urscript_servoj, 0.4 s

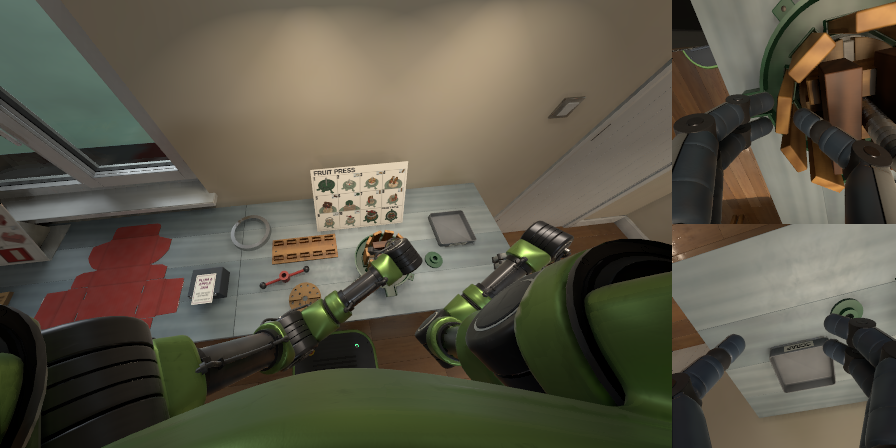R joints 56 4 115 -21 -85 -140, 309 -612 239, 11 -1 -99, 15 99 1, 65, tips 0 -42 145, 12 41 147, -12 40 147. L joints -62 16 89 -25 -80 -136, 359 -219 175, -8 3 -100, 95 -29 -9, 16, tips 0 16 145, 12 -17 147, -12 -16 147. Torso joints 740. Base. Head -6 59. Camera 100 -10 950, 51 -5 -86, -10 -99 0
servoj([0.9814, 0.0720, 2.0016, -0.3747, -1.4772, -2.4462]) # right
rq_move(123) # right
set_thumb([0.000, -0.042, 0.145]) # right
set_index([0.012, 0.041, 0.147]) # right
set_middle([-0.012, 0.040, 0.147]) # right
servoj([-1.0782, 0.2860, 1.5462, -0.4288, -1.3920, -2.3787]) # left
rq_move(223) # left
set_thumb([0.000, 0.016, 0.145]) # left
set_index([0.012, -0.017, 0.147]) # left
set_middle([-0.012, -0.016, 0.147]) # left
set_torso([0.740])
set_base([0.000, 0.000, 0.0000])
set_head([-0.1008, 1.0289])

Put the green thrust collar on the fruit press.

servoj([0.7723, -0.0161, 1.8590, -0.3272, -1.2424, -2.5346]) # right
set_thumb([0.000, -0.042, 0.146]) # right
set_middle([-0.012, 0.041, 0.147]) # right
servoj([-1.0374, 0.2878, 1.7681, -0.4263, -1.5976, -2.4486]) # left
rq_move(217) # left
set_thumb([0.000, 0.018, 0.145]) # left
set_index([0.012, -0.018, 0.147]) # left
set_middle([-0.012, -0.018, 0.147]) # left
set_base([0.000, 0.000, 0.0001])
